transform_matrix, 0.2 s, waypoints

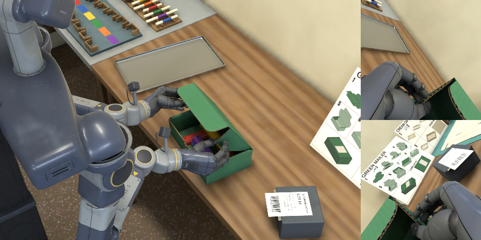R 456 -116 131, 92 34 -21, 32 -94 -10, 8, tips 16 35 124, 22 57 125, 4 59 125, -12 56 122, -27 59 109. L 480 87 129, 81 -55 -20, -54 -83 10, 5, tips 17 -38 123, 21 -57 124, 4 -59 126, -12 -57 122, -27 -57 109. Base. Camera -173 -942 1259, 37 61 -70, 84 -54 -3
right matrix: 0.229 0.323 0.918 0.456 -0.026 -0.941 0.337 -0.116 0.973 -0.101 -0.207 0.131; gripper: 0.008; thumb: 0.016 0.035 0.124; index: 0.022 0.057 0.125; middle: 0.004 0.059 0.125; ring: -0.012 0.056 0.122; little: -0.027 0.059 0.109
left matrix: 0.225 -0.545 0.808 0.480 -0.025 -0.832 -0.554 0.087 0.974 0.104 -0.201 0.129; gripper: 0.005; thumb: 0.017 -0.038 0.123; index: 0.021 -0.057 0.124; middle: 0.004 -0.059 0.126; ring: -0.012 -0.057 0.122; little: -0.027 -0.057 0.109
base: 0.000 0.000 0.000

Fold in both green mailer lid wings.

right matrix: 0.228 0.325 0.918 0.455 -0.024 -0.940 0.339 -0.116 0.973 -0.100 -0.206 0.127; gripper: 0.005; thumb: 0.016 0.037 0.123; index: 0.021 0.054 0.124; middle: 0.004 0.059 0.126
left matrix: 0.223 -0.547 0.807 0.478 -0.024 -0.830 -0.557 0.087 0.975 0.104 -0.199 0.126; gripper: 0.002; thumb: 0.016 -0.039 0.123; index: 0.021 -0.054 0.123; middle: 0.004 -0.059 0.125
base: 0.000 0.000 0.001
